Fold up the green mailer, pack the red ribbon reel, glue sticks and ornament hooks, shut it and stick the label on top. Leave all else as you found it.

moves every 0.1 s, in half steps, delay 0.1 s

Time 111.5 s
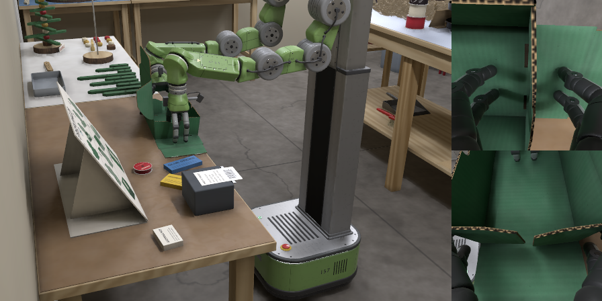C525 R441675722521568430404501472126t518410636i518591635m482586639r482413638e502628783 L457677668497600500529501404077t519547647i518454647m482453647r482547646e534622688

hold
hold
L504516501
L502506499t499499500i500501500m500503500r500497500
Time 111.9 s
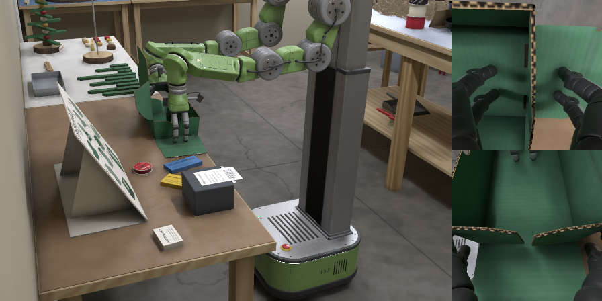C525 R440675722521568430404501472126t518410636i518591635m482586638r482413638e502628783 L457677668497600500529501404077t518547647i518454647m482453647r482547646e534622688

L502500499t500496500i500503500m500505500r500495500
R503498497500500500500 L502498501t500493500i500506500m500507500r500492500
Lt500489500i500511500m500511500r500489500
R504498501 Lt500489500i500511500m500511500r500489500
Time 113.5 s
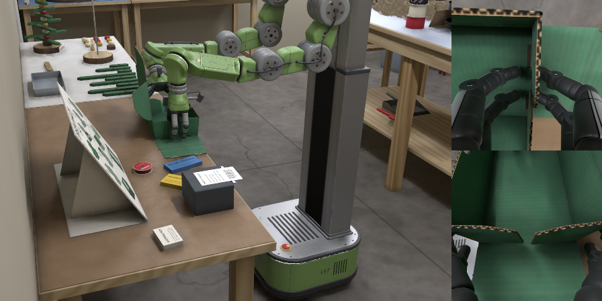C525 R440675721521568430404501472126t519410636i518591635m482586638r482413638e503628783 L457676668496600500529502404021t518520646i518483646m482483645r482517645e535622689

Lt500496500
Lt500493498i500509497m500509497r500491497
Lt500483493i500524489m500523489r500477489
Lt500476488i500534481m500533481r500467481
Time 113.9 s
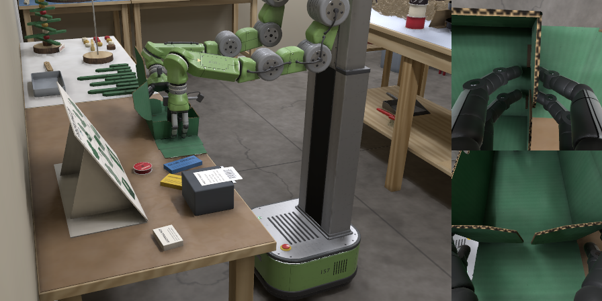C525 R440675721521568430404501472126t519410636i518591635m482586638r482413638e503628783 L457676668496600500529502404009t518514646i518489645m482489645r482512645e535622689

Lt500475486i500534477m500534477r500466477
Lt500476486m500533477r500466477
hold
Lm500533477
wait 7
L504502501
L505506503
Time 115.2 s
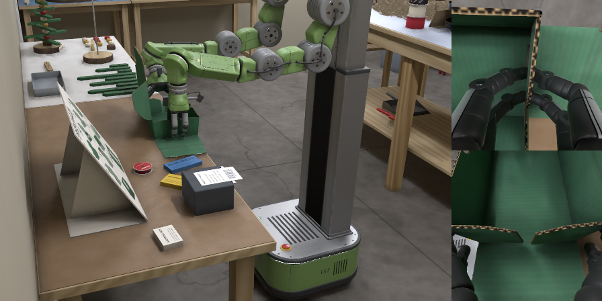C525 R440675721521568430404501472126t519410636i518591635m482586638r482413638e502628783 L457677668496600500529501404000t518508644i518496643m482494643r482507643e535622689

L502510501
Ri500499500 L502514501
Ri500501500 L502514499
R500500500t500499499i500501499 L502516499
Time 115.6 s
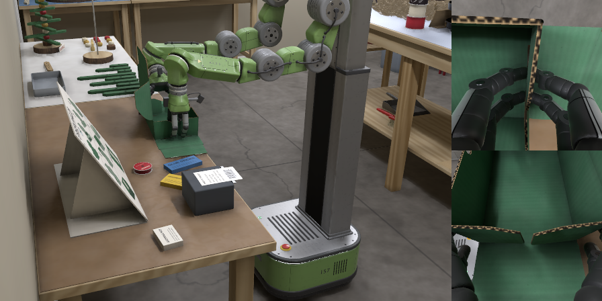C525 R440675721521568430404501472126t519411637i518590636m482586638r482413638e502628783 L458677668496600500529501404000t518508644i518496643m482494643r482507643e535622689

R499500502t500498499i500502499m500502499r500499499
R496500509t500499499i500500499m500501499
R492498523t500494495i500506496m500508495r500492495
R488494531i500505497m500509495r500491495
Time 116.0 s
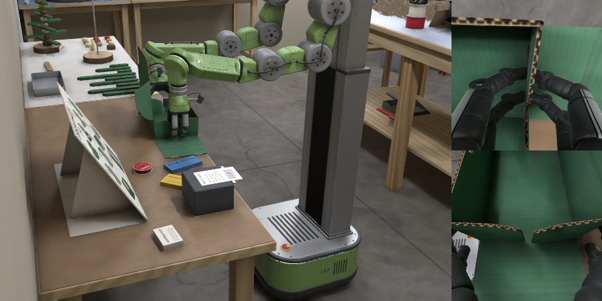C525 R440675723521568430404501472126t519409636i518592635m482587638r482412638e502628784 L457678668496600500529501404000t518508643i518496643m482494643r482507643e535622689

R492494521
R496498507m500503498r500497498
Rm500501499
hold
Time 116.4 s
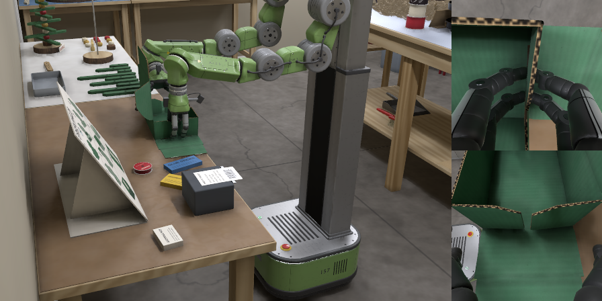C525 R438674727521568430404501472126t519404631i518597632m482596633r482404633e501627785 L457678668496600500529501404000t518508643i518496643m482494643r482507643e535622689

R501498504t500503503i500497502m500498501r500502501
R499492525504500501500t500505505i500491506m500492505r500508505
R497484547509500504500t500507506i500492505m500488508r500511507
R495480556509498504500t500511508i500489507m500489507r500511507
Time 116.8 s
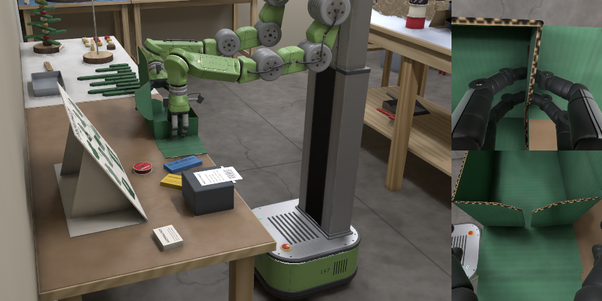C525 R438674730521569431404501472126t519407634i518594634m482594634r482406634e501626786 L457678668496600500529501404000t518508643i518495643m482494643r482507643e535622689

R498480557509498504500t500514509i500489507m500489507r500510507
R499480554509500504500t500513508i500488508m500487507r500513508
R505486553507504502500t500510505i500489506m500488505r500513506
R518492549500510500500t500508503i500488504m500489504r500514504
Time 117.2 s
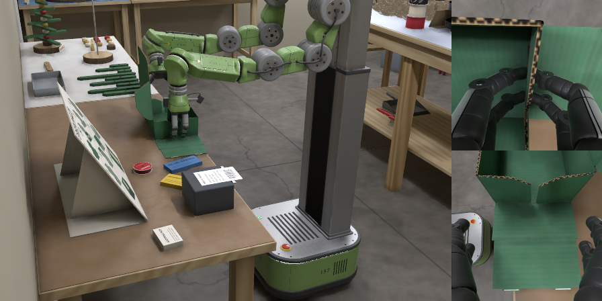C525 R438670743518575436404500472126t519421644i518581643m482579643r482419643e503624790 L457678668496600500529501404000t518508643i518496643m482494643r482507643e535622689

R534500544493518498500t500506501i500488502m500490501r500511501
R547506538487524498500t500505500i500489501m500488501r500511500e575530522
R552506535485526498500t500505500i500488500m500488500r500511500e583532519
R552506535485524498500t500507500i500489500m500489500r500511500e583526513
